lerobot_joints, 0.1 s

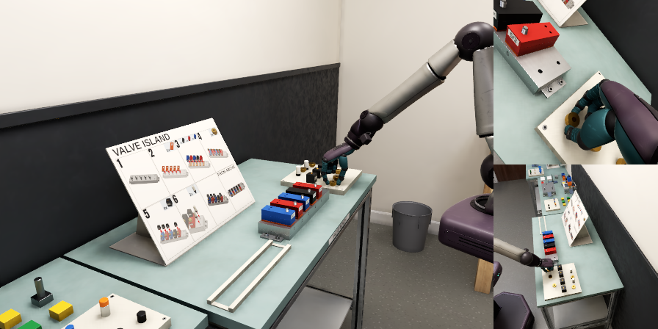R joints -3 20 9 112 46 23 -72, 506 162 33, 0 0 -100, 72 69 0, 9, tips 15 31 124, 16 65 125, 6 44 69, -10 40 61, -21 39 55. Torso joints 549. Base. Camera -296 1109 472, 77 -56 -29, -60 -80 -3
{"j1.pos": -3.4, "j2.pos": 20.0, "j3.pos": 8.7, "j4.pos": 112.0, "j5.pos": 46.5, "j6.pos": 22.6, "j7.pos": -72.3, "grip.pos": 9, "thumb_x.pos": 15.2, "thumb_y.pos": 30.8, "thumb_z.pos": 124.2, "index_x.pos": 15.6, "index_y.pos": 65.1, "index_z.pos": 124.9, "middle_x.pos": 6.0, "middle_y.pos": 43.7, "middle_z.pos": 68.6, "ring_x.pos": -9.6, "ring_y.pos": 39.8, "ring_z.pos": 60.8, "little_x.pos": -20.9, "little_y.pos": 39.3, "little_z.pos": 55.1, "t1.pos": 548.7, "forward.pos": 0.0, "left.pos": 0.0, "turn_left.pos": 0.0}

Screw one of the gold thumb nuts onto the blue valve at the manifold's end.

{"j1.pos": -3.4, "j2.pos": 20.0, "j3.pos": 8.6, "j4.pos": 111.8, "j5.pos": 46.3, "j6.pos": 22.8, "j7.pos": -72.2, "grip.pos": 0, "thumb_x.pos": 16.1, "thumb_y.pos": 44.2, "thumb_z.pos": 120.5, "index_x.pos": 17.2, "index_y.pos": 52.9, "index_z.pos": 121.2, "middle_x.pos": 6.0, "middle_y.pos": 43.8, "middle_z.pos": 66.0, "ring_x.pos": -9.6, "ring_y.pos": 40.4, "ring_z.pos": 58.1, "little_x.pos": -20.6, "little_y.pos": 39.3, "little_z.pos": 53.8, "t1.pos": 548.7, "forward.pos": 0.2, "left.pos": 0.0, "turn_left.pos": 0.0}
